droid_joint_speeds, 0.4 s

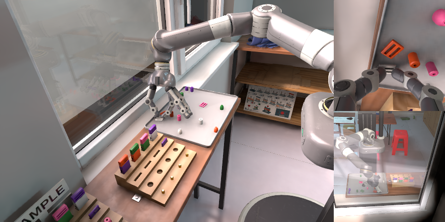R joints 48 78 81 85 151 -87 45, 664 44 34, -7 40 -91, -99 -17 1, 8, tips 0 -18 176, 30 116 164, 0 14 179, -30 117 163. Torso joints 732. Camera 271 692 552, 40 -72 -56, -90 -44 -8

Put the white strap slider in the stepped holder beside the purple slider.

[0.06, -0.20, 0.12, 0.17, 0.02, -0.02, 0.04, 1.00, 0.000, 0.000, 0.000, 0.000, -0.004, 0.002, 0.000, 0.000, 0.000, 0.000, 0.003, -0.003, -0.008]
